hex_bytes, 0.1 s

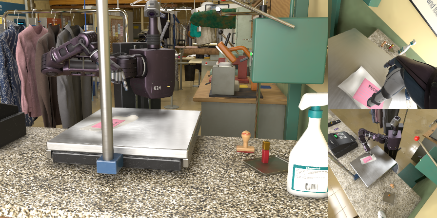R -186 211 1287, 0 100 0, 94 0 -34, 61, tips 12 -10 103, 13 89 104, 5 37 62, -8 34 56, -18 33 50. Camera 1371, 0 22 97, 100 0 0

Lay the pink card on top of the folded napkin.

done
